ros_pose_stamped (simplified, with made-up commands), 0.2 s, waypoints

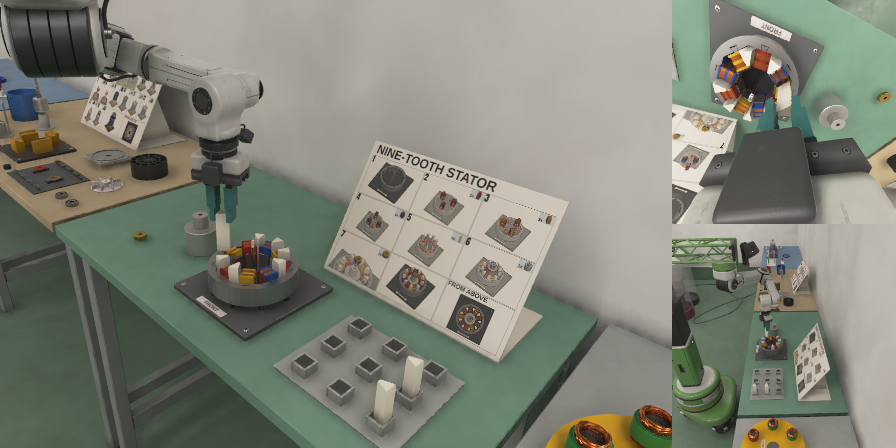R 563 -35 166, 0 0 -100, -46 89 0, 22. Base. Camera -1 -755 616, 70 55 -46, 64 -77 5
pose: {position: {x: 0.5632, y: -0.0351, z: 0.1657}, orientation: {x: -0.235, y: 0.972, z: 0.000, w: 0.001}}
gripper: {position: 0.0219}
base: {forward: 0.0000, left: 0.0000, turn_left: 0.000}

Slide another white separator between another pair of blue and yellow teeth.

pose: {position: {x: 0.5633, y: -0.0351, z: 0.1640}, orientation: {x: -0.235, y: 0.972, z: 0.000, w: 0.001}}
gripper: {position: 0.0000}
